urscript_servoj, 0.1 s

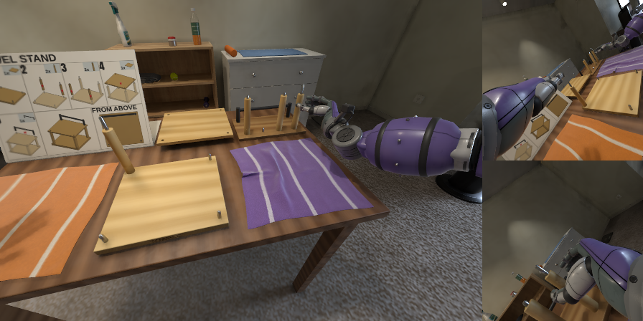R joints 129 61 -114 87 -35 -39 -139, 751 -350 118, 85 53 0, 53 -85 5, 47, tips 15 16 124, 21 78 126, 4 78 125, -12 78 122. L joints 5 79 66 107 119 -70 -28, 466 379 203, 29 -24 -93, -71 59 -38, 29, tips 56 -104 74, 27 -143 97, 5 -153 102, -17 -145 98. Torso joints 209. Base. Head -12 40. Camera 227 -18 348, 75 -16 -64, -21 -98 0
servoj([2.2591, 1.0659, -1.9953, 1.5189, -0.6128, -0.6878, -2.4286]) # right
rq_move(129) # right
set_thumb([0.015, 0.016, 0.124]) # right
set_index([0.021, 0.078, 0.126]) # right
set_middle([0.004, 0.078, 0.125]) # right
set_ring([-0.012, 0.078, 0.122]) # right
servoj([0.0880, 1.3830, 1.1434, 1.8593, 2.0704, -1.2177, -0.4973]) # left
rq_move(178) # left
set_thumb([0.056, -0.104, 0.074]) # left
set_index([0.027, -0.143, 0.097]) # left
set_middle([0.005, -0.153, 0.102]) # left
set_ring([-0.017, -0.145, 0.098]) # left
set_torso([0.209])
set_base([0.000, 0.000, 0.0000])
set_head([-0.2077, 0.6975])

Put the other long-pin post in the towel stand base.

servoj([2.2556, 1.0390, -1.9908, 1.4946, -0.6003, -0.6881, -2.4327]) # right
set_thumb([0.016, 0.016, 0.124]) # right
set_index([0.021, 0.078, 0.125]) # right
rq_move(177) # left
set_index([0.027, -0.144, 0.096]) # left
